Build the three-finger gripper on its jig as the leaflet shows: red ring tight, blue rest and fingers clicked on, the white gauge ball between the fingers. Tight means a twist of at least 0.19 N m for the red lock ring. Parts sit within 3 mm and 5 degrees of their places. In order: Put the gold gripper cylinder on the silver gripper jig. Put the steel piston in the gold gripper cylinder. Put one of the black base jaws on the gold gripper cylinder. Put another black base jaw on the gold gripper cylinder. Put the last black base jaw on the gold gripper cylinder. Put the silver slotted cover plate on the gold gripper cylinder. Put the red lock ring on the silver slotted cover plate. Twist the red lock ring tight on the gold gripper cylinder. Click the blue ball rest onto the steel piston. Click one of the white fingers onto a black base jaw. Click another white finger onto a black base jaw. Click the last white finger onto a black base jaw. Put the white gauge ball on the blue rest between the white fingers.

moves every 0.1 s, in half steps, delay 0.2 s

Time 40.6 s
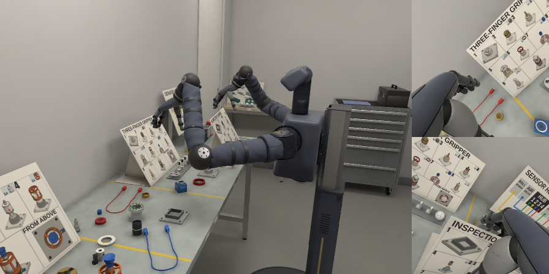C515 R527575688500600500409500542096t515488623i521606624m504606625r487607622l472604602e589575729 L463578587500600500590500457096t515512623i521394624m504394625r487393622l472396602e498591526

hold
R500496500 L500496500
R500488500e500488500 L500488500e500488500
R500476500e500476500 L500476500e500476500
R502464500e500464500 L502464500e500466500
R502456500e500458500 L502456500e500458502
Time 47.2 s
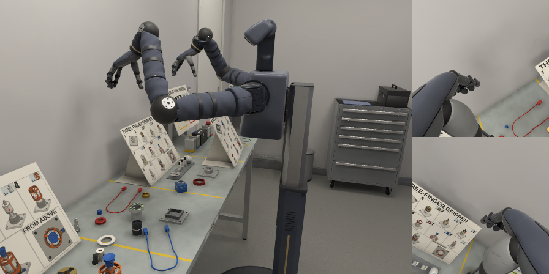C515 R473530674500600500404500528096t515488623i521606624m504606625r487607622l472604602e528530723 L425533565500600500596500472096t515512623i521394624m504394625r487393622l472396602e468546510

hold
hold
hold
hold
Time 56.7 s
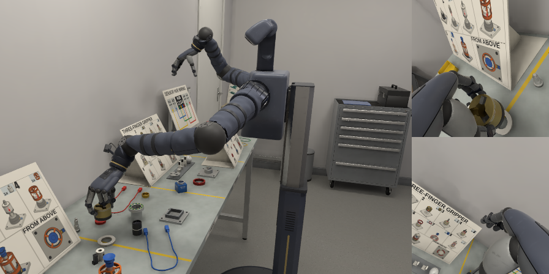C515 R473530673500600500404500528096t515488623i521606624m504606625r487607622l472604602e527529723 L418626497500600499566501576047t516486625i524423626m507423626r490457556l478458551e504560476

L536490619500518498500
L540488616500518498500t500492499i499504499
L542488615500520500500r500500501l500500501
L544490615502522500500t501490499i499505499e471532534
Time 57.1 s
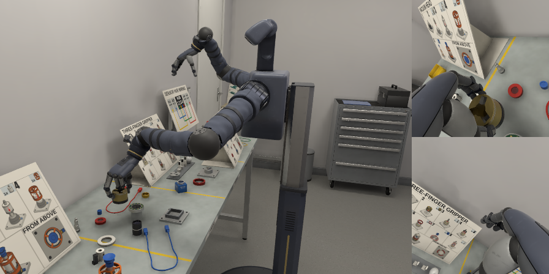C515 R473529673500600500404500528096t515488623i521606624m504606625r487607622l472604602e527529723 L427624526500600499575501566047t515486625i524424626m506423625r490457556l478458551e499568482

L548492616502524500500t501487498i499506499m501506499e469532539
L551490613500526500500t501485498i499507499m501507499r500499499l501500500
L553492610500530498500
L555492610500532498500t500487498
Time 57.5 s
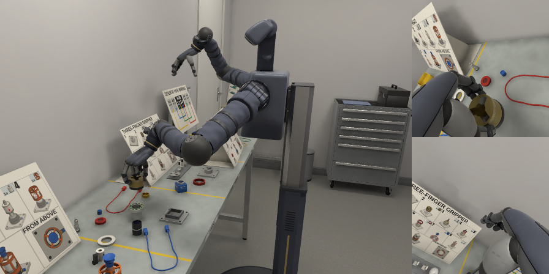C515 R473530673500600500404500528096t515488623i521606624m504606625r487607622l472604602e527530723 L436622548499600499584501554047t516486624i524424625m506423625r490457557l478458552e494573488

L557492609500532500500
L560492608500532500500e467532564
L562494606500536500500t500488499i499506500m500506499
L564496606502538500500t500489499i499506499m500506498
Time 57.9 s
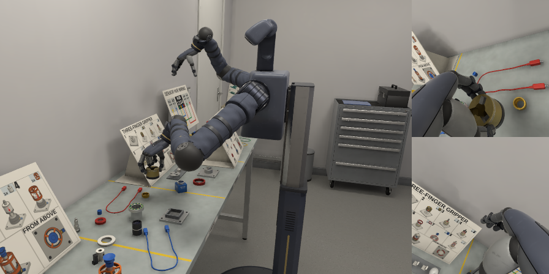C515 R473530673500600500404500528096t515488623i521606624m504606625r487607622l472604602e527530723 L448621571499600499595501533047t516486624i524424625m506423626r490457556l478458551e488582499

L566498605502538500500
L567498603500540500500t500490499i499505499e476524578
L571500600500542498500m500505499e478518578
L573502599500544498500t500488499e485518578
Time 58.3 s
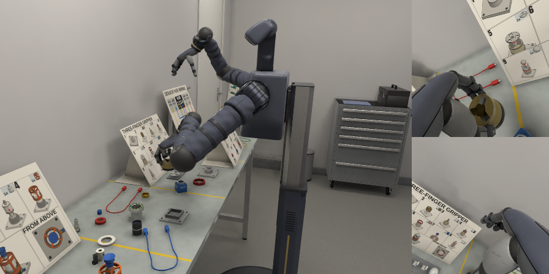C515 R473530673500600500404500528096t515488623i521606624m504606625r487607622l472604602e527529723 L463620594499600499600501505047t515486624i524424625m506424625r490457556l478458551e483589515

L573506599500546500500t501487499i499506500m500506499e491518579
L574508597502546500500e493514578
L575512594502548500500i499506499e496512575
L577514594502550500500t500489499e500510572
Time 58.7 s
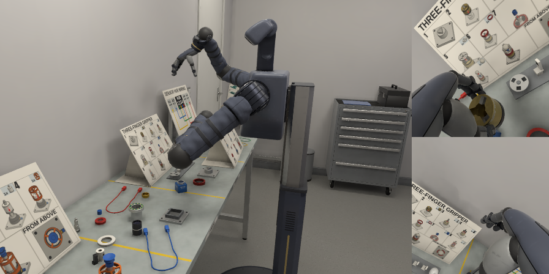C515 R473530673500600500404500528096t515488623i521606624m504606625r487607622l472604602e527529723 L478621616498600498596501472047t516486625i524423626m506423626r490457556l478458551e479593532

L577520592500554500500t500491499i500505499m500505499e503506567
L578526588500556500500e503502561
L569532577502554500500e504502548
L557534562502548500500e504502532
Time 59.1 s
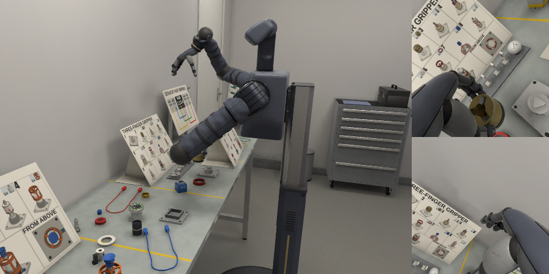C515 R473529673500600500404500528096t515488623i521606624m504606625r487607622l472604602e527529723 L495625636498600499578501437047t516486625i524423626m506423626r490457556l478458551e479595549

L539534542502540500500e502500516
L522534523501532498500e498498499
L511526510501522498500e498498492
hold
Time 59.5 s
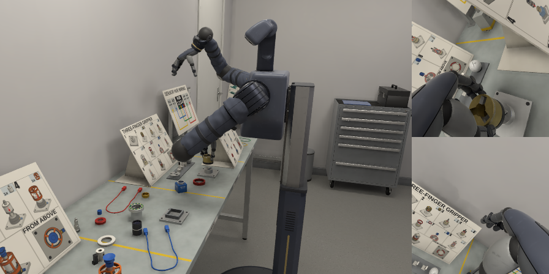C515 R473530673500600500404500528096t515488623i521606624m504606625r487607622l472604602e527530723 L507633648497600500553501415047t516486625i525424626m506423626r490457556l478458551e480595557

hold
hold
hold
L498508500500500502500
L496516501
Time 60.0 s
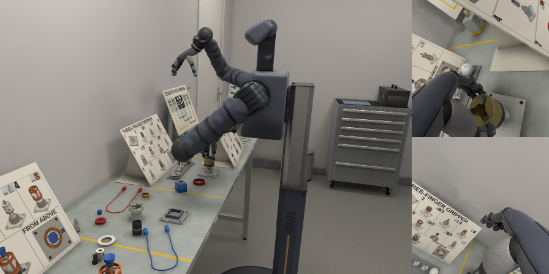C515 R473530673500600500404500528096t515488623i521606624m504606625r487607622l472604602e527530723 L507635649498600500547501412047t516486625i525424626m506423626r490457556l478458551e480595556

L498520500500500502500
L500516500
L500514500
L500512500
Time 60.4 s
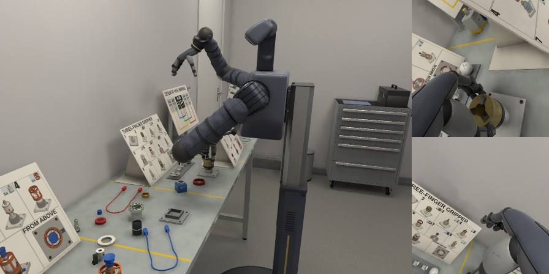C515 R473530673500600500404500528096t515488623i521606624m504606625r487607622l472604602e527530723 L507639649497600501547502412047t516486625i525424626m506423626r490457556l478458551e481597556

hold
hold
hold
Lt500492499i499504500m500504499
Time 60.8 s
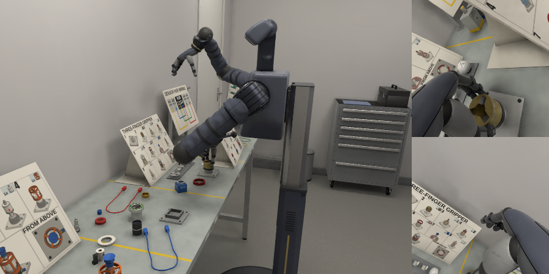C515 R473530673500600500404500528096t515488623i521606624m504606625r487607622l472604602e527530723 L507641649497600501547502412047t516486625i525423626m506423626r490457556l478458551e481597555

Lt500497500i500501500m500501500
L500498498t500501500i500499500m500499500
Lt500502500i500498500m500498500
L500492500t500504500i500497500m500497500
L500484500t500505500i500496500m500496500
L500476500t500508500i500490500m500491500r500502503l500502503
L500472500t500505500i499492500l500501503
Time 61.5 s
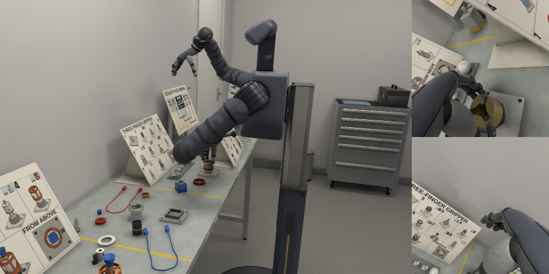C515 R473530673500600500404500528096t515488623i521606624m504606625r487607622l472604602e527530723 L507639649497600501547502412053t516489625i525420626m506420626r490457556l478458551e481597555

L500474500r500502507l501502505
L497478497500498500500r500500504l500501503e490488502
L483478475500488500500r500501503l500500503e490490484
L463476452500476500500r500500502l500500502e490492459
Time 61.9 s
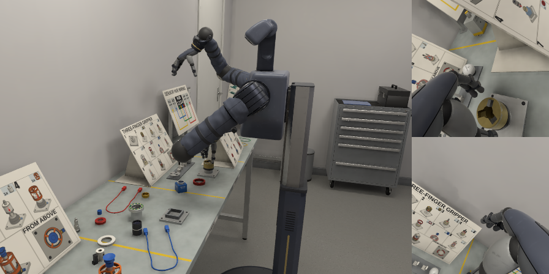C515 R473530673500600500404500528096t515488623i521606624m504606625r487607622l472604602e527530723 L507634649497600501547502412067t516495625i524412626m506412626r490459561l479460555e480595556

L443482428500470498500e491492432
L430492410500468498500r500500502l500500501e492488411
L424498404500468500500t499500500r500500502l500500501e497484400
L424500404500468500500e503480398
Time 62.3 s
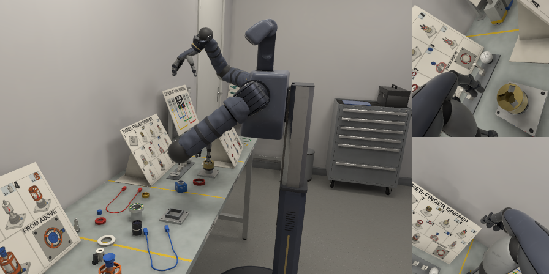C515 R473530673500600500404500528096t515488623i521606624m504606625r487607622l472604602e527529723 L497630637497600500562502421068t516495625i524412626m506412626r490459564l478460558e478593548

L423502406500468500500e508476401
L423506406500468500500r500500501l501501501e513472404
L423506406498468499500e516466407
L423504406500470498500
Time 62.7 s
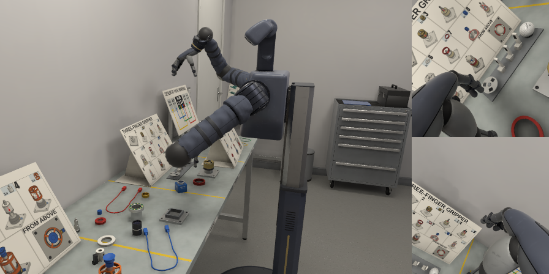C515 R473530673500600500404500528096t515488623i521606624m504606625r487607622l472604602e527530723 L480630617498600500579502439068t515495625i524412626m506412626r490459565l478460559e478589526

L422504404500470500500
L422504404498470500500
L421504407500468500500e523460436
L421504407500468500500e523458443
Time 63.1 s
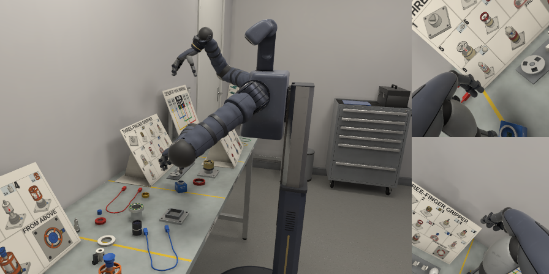C515 R473530673500600500404500528096t515488623i521606624m504606625r487607622l472604602e527530723 L463631596498600500591501458068t515495625i524412626m506412626r490459566l479461560e482582506

L421502407500470500500e524460449
L421500407500470500500
L422500404500470500500
L422500404500472500500
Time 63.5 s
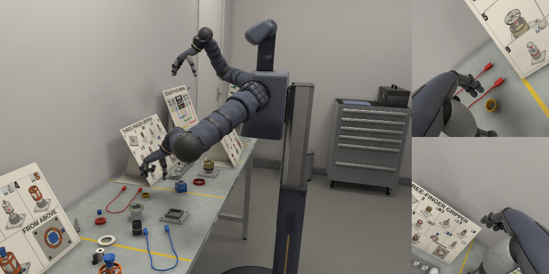C515 R473529673500600500404500528096t515488623i521606624m504606625r487607622l472604602e527530723 L443632573499600499599501483068t515495625i524412626m506412626r490459566l479461560e489571491

L422498404500472500500
L422496404500472500500
L424498404500472500500e505480488
L425498406498472500500e502482491
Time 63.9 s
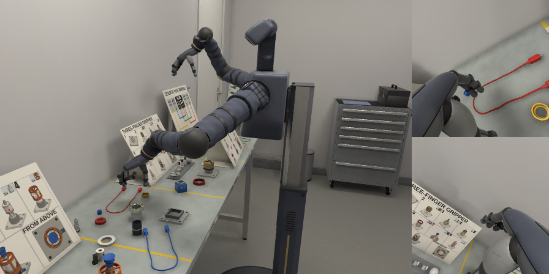C515 R473529673500600500404500528096t515488623i521606624m504606625r487607622l472604602e527530723 L428632555500600500600500502068t515495625i524412626m506412626r490459566l479461560e492567487

L424496404498472500500e499488496
L424496404500474502500e494492501
L426498405500474502500
L429498407500474500500
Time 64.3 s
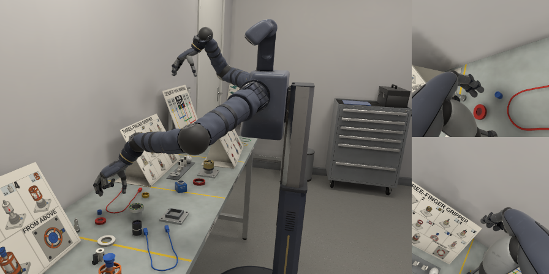C515 R473530673500600500404500528096t515488623i521606624m504606625r487607622l472604602e527530723 L409631532500600500597500525068t515495625i524412626m506412626r490459566l479461560e492563485

L438502419500478500500
L450504432500480500500
L463510450500482500500
L474514463499484502500
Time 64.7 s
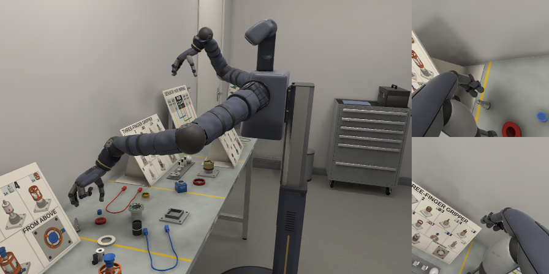C515 R473529673500600500404500528096t515488623i521606624m504606625r487607622l472604602e527530723 L397632515501600500592499539068t515495625i524412626m506412626r490459566l479461560e490564487

L487512483
hold
hold
L502500500500500500500
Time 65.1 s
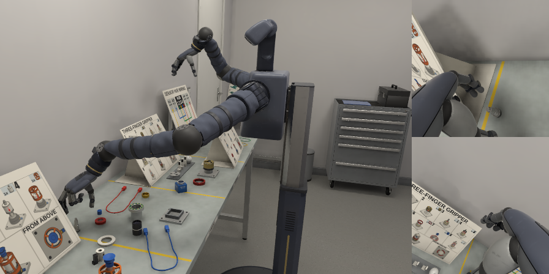C515 R473530673500600500404500528096t515488623i521606624m504606625r487607622l472604602e527530723 L392634509500600500588500548068t515495625i524412626m506412626r490459566l479461560e487566490

hold
L500502498t500497500i500503500m500504500
L491520490t500489500i500510500m500512500
L485538481i500510500
L490540484t500490500i500511500m500506500
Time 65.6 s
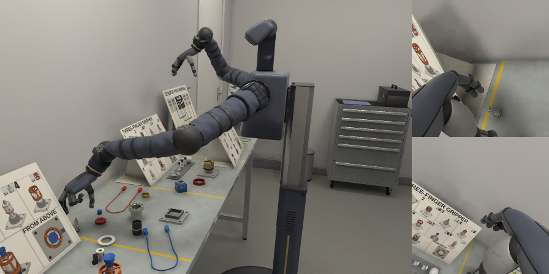C515 R473529673500600500404500528096t515488623i521606624m504606625r487607622l472604602e527530723 L391635508500600500588500548061t515492625i524415626m506416626r490459566l479461560e486566491

L496534493t500497500i500505500m500505500
L501528498t500498500i500504500
L502522501t500501499m500502499
L500512502t500495499i500504499m500503499r500500499l500500499
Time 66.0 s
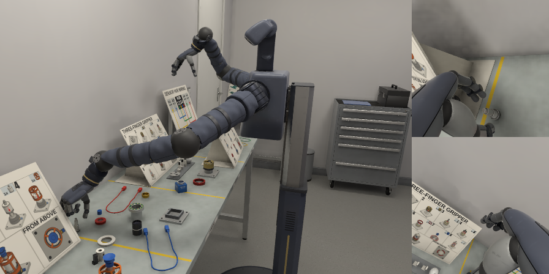C515 R473530673500600500404500528096t515488623i521606624m504606625r487607622l472604602e527530723 L390643506500600500588499548043t515483625i524425626m506424626r490460566l479461560e485569494

Lt500498500i500500499m500500499r500501500l500499500
Li500499500l500499500
Lm500499500r500500501l500500501
Lt500496500i500503500m500504500
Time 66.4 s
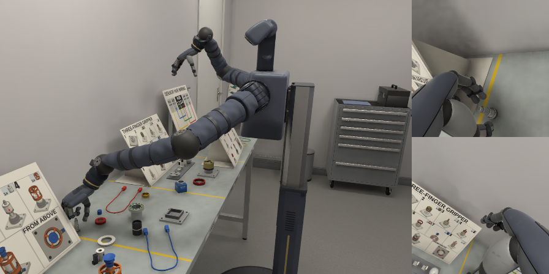C515 R473530673500600500404500528096t515488623i521606624m504606625r487607622l472604602e527530723 L390645506500600500588500547038t515480624i524427625m506427625r490460566l479461559e485571495

Lt500495500i500505500
Lt500495500i500505500m500504500
Lt500495500i500505500m500504500
Lt500496500i500505500m500504500
Lt500496500i500505500m500504500
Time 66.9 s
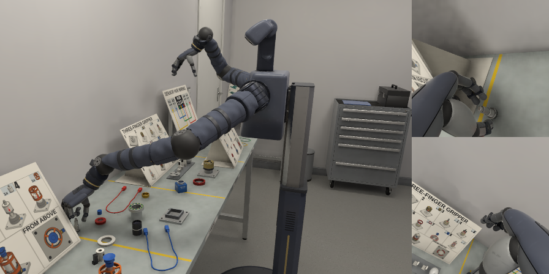C515 R473529673500600500404500528096t515488623i521606624m504606625r487607622l472604602e527530723 L390645506500600500588500548031t515477624i524430625m506430625r490460567l479461560e485571495

Lt500495500i500505500m500504500
Lt500495500i500505500m500504500
Lt500496500i500505500m500504500
Lt500495500i500505500m500504500
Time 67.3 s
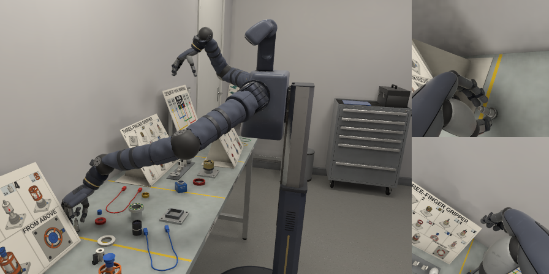C515 R473530673500600500404500528096t515488623i521606624m504606625r487607622l472604602e527530723 L390645506500600500588500548021t515472625i524436625m506435625r490460567l479461560e485571495

Lt500495500i500505500m500504500
Lt500495500i500506500m500504500
Lt500495500i500506500m500504500
Lt500500499i500506500m500504501
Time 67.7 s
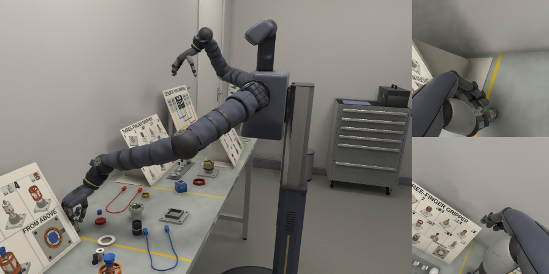C515 R473530673500600500404500528096t515488623i521606624m504606625r487607622l472604602e527530723 L390645506500600500588500548009t515465625i524443626m506440625r490460567l479461560e485571495

Li500501499m500504500
L500496498t500495498i499503498m500501499r500500499l500500499
L500490498t501489497i499503498m500501498r500500498l500500498
L500480500t501486497i499505499m500502498r500500497l501500497
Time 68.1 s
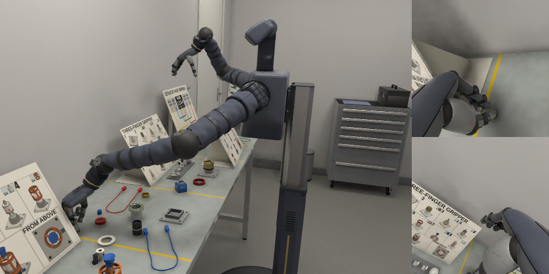C515 R473530673500600500404500528096t515488623i521606624m504606625r487607622l472604602e527530723 L390645506500600500588500548005t515466624i524447626m506444626r490460567l479461560e485571495

L502474501t501491498i499504499r500500497
L500468502i498505498r500500497l501499497e501478489
L500466500t501492498i498505498m500506498r500500497e499478490
L500478500t501491497i498506498m500506497r500500497l500500498
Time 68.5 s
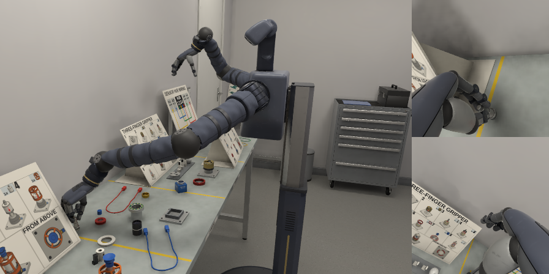C515 R473530673500600500404500528096t515488623i521606624m504606625r487607622l472604602e527530723 L390641506500600500588500548002t515462624i524447626m506442625r490460563l479461557e486568493

Lt502489497r500500497l500500498
Lr500500497l500500498
Ll500499498
L502496501r499499498l500499498
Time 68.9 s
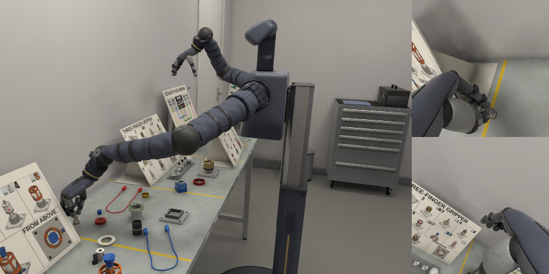C515 R473530673500600500404500528096t515488623i521606624m504606625r487607622l472604602e527530723 L390637506500600500588500548002t515462624i524447626m506442625r491460560l479460554e486566492

L510480516500504500500
L520464532500510500500
L537460555500514500500m500507497r500499499l500499499
L552462576500518502500
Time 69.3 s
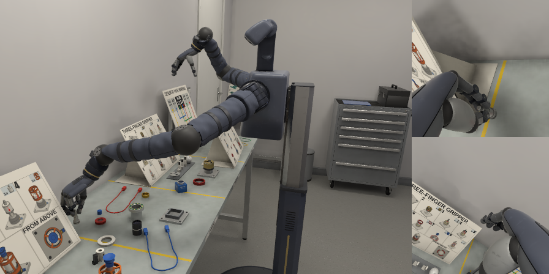C515 R473530673500600500404500528096t515488623i521606624m504606625r487607622l472604602e527530723 L391634508500600500589500546002t515462624i524447626m506442625r490459558l479459552e487565490

L562468591500520500500
L568474596500522500500r500499499
L570478598500524500500
L572482597502524500500
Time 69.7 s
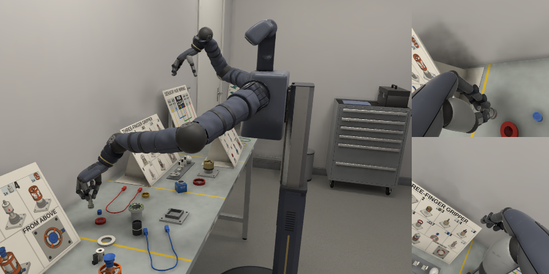C515 R473529673500600500404500528096t515488623i521606624m504606625r487607622l472604602e527530723 L403627525499600500594501533002t515462624i524447626m507442625r490459557l478458551e491562485

L575486599502526500500e500498500
L575488599502528500500e495498503
L574488597501530498500
L576490596500532498500
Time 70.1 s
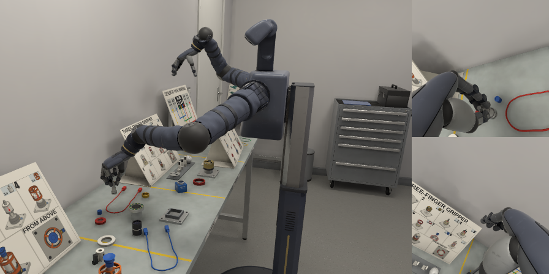C515 R473529673500600500404500528096t515488623i521606624m504606625r487607622l472604602e527530723 L417624543498600501598501517002t515462624i524447626m507442625r490458556l478458551e492562484

L576492596500532500500
L577494594502534500500
L577496594502536500500
L579496593500536500500e474522535
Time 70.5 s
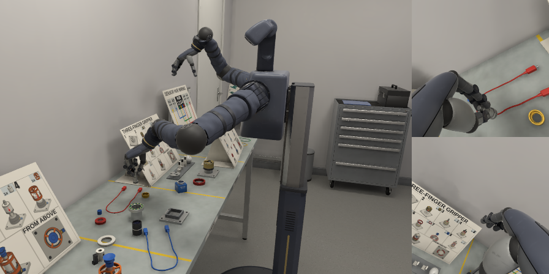C515 R473530673500600500404500528096t515488623i521606624m504606625r487607622l472604602e527530723 L433621564499600501600501494002t515462624i524447626m507442625r490458556l478458551e490565487

L579496593500538500500e471522540
L579496593502540500500e472526544
L579498593501540498500e470530551
L579498593500542500500e468528560
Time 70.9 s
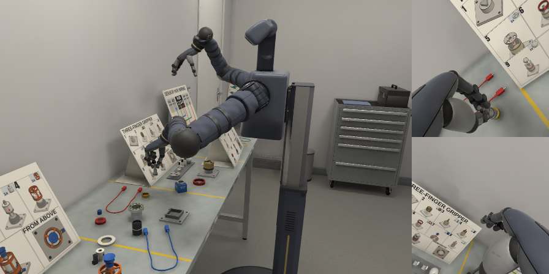C515 R473529673500600500404500528096t515488623i521606624m504606625r487607622l472604602e527529723 L451620584499600501595502467002t515462624i524447626m507442625r490458556l478458551e485570494

L579498591500544500500
L581498591502546500500
L581498591502546500500
L581498591502548500500e472520584
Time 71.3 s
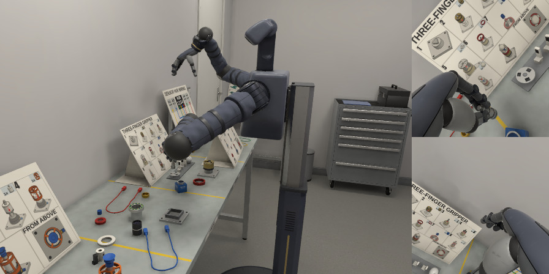C515 R473529673500600500404500528096t515488623i521606624m504606625r487607622l472604602e527529723 L468620604499600502580502440002t515462624i524447626m507442625r490458556l478458551e478576507

L581500591501548498500e473514587
L579500591502550500500e478510592
L579500591502552500500e482506593
L576502588502552500500e486502592
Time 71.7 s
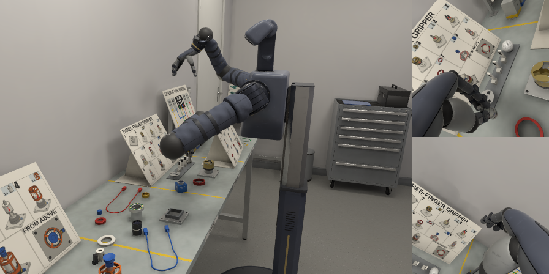C515 R473530673500600500404500528096t515488623i521606624m504606625r487607622l472604602e527529723 L488620626501600503549502413002t515462624i524447626m507442625r490458556l478458551e471581530

L565506576502548500500
L551510561501542498500
L533516539501536498500
L518516522502528500500
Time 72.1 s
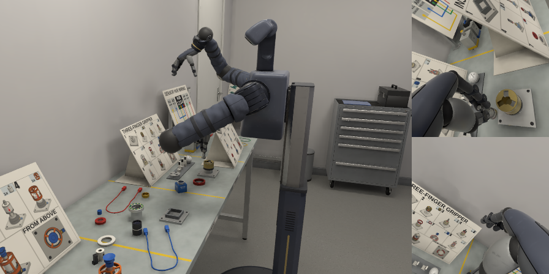C515 R473530673500600500404500528096t515488623i521606624m504606625r487607622l472604602e527530723 L502621643501600503518502402002t515462624i524447626m507442625r490458556l478458551e470582545

L506510509502514500500
hold
hold
L500500500
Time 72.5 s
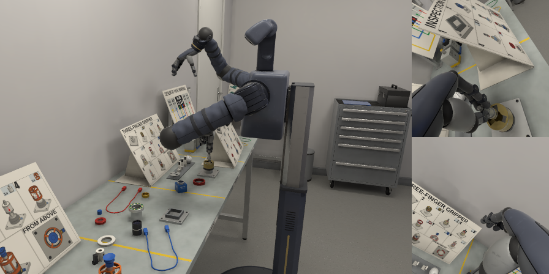C515 R473530673500600500404500528096t515488623i521606624m504606625r487607622l472604602e527530723 L507624649503600503497503400002t515462624i524447626m507442625r490458556l478458551e469581551

L500502500t503490496i499505498m499507496r500499499
L500508498498500499500
L499516496
L500516498
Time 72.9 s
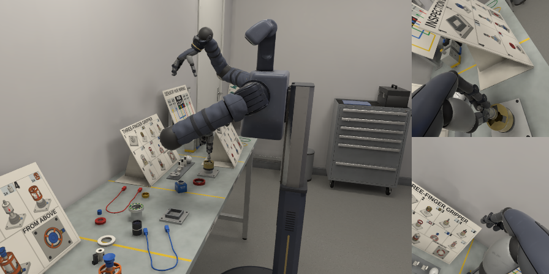C515 R473530673500600500404500528096t515488623i521606624m504606625r487607622l472604602e527530723 L507624649503600503498503400002t515462624i524447626m507442625r490458556l478458551e469581551

L500514500
L500512500
L502510500t500490497m500507497
hold
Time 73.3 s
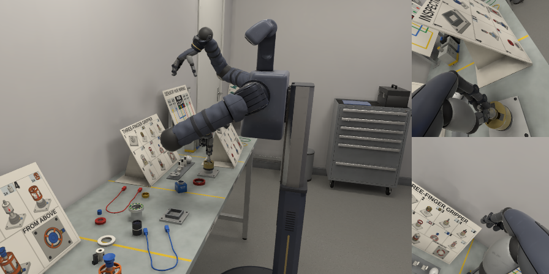C515 R473530673500600500404500528096t515488623i521606624m504606625r487607622l472604602e527530723 L507627648503600502498502400001t517461624i524448625m506443624r490457556l478458551e470582550

hold
hold
L500508500
L500518500
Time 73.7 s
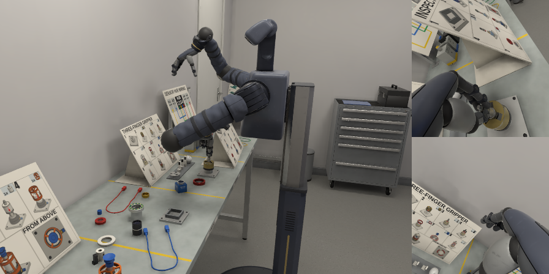C515 R473530673500600500404500528096t515488623i521606624m504606625r487607622l472604602e527530723 L507629648504600502498502400001t516461624i524448625m506443625r490457556l478458551e470583550

L500522500
L500520498
L500516498
L500514500
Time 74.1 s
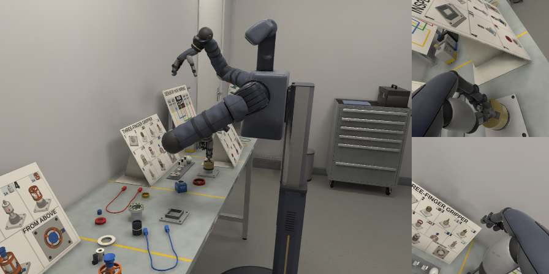C515 R473530673500600500404500528096t515488623i521606624m504606625r487607622l472604602e527530723 L507632648503600502498502400001t516461624i524448625m506443625r490457556l478458551e472585550

hold
hold
hold
Lt500491497
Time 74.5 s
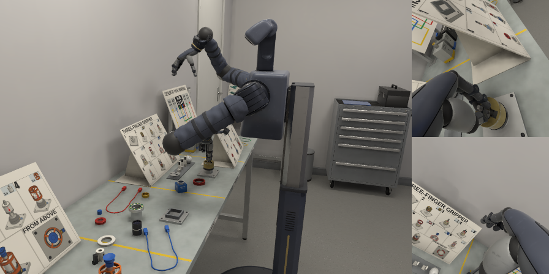C515 R473529673500600500404500528096t515488623i521606624m504606625r487607622l472604602e527529723 L507634648503600502498502400001t516461624i524448625m506443625r490457556l478458551e472586549

Lt500493498i499503499m500505498
Lt500498499i500501499m500502499
Lt500501500i500499500m500499500
L500500500t500502500i500497500m500498500
L500498500t500503500i500496500m500496500
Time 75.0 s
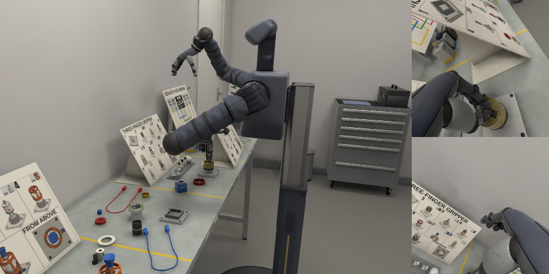C515 R473530673500600500404500528096t515488623i521606624m504606625r487607622l472604602e527530723 L507634648503600502498502400001t516462624i525448625m506443625r490457556l478458551e472586549

L500492500t500504500i500495500m500496500
L500484500t500512500i500482501m500487500r500502504l501502502
L500476500i499485500m500490500r500501503l500501503
L500472500i499490500m500494500r500502507l501502506e487478507
